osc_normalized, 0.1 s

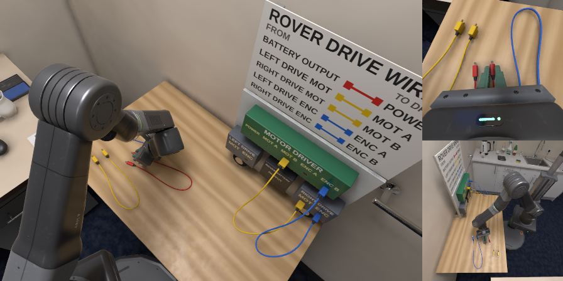R 437 -317 17, 49 41 -77, 64 -76 0, 11. Camera -67 -296 843, 45 -30 -84, -47 -88 6

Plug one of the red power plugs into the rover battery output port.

[-0.009, -0.009, 0.032, 0.000, 0.000, 0.000, 1.00]
